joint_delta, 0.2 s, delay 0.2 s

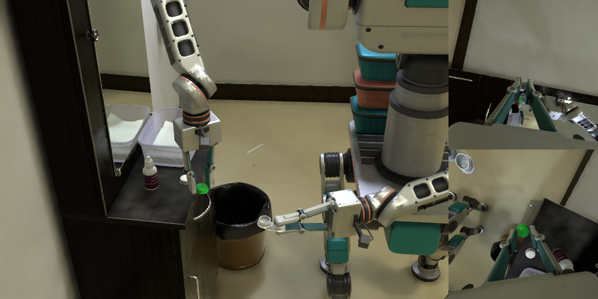R joints 8 113 -51 127 81 -36 15, 281 -553 54, 0 0 -100, 53 -85 0, 32. L joints 35 -10 -88 58 -124 -26 -109, 386 -349 23, 34 -94 0, 0 0 100, 13. Torso joints 181. Camera 1382 -346 864, -84 -11 -54, -11 99 -3

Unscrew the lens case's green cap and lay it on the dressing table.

R508499404426516597638494 L500500500500500500499487
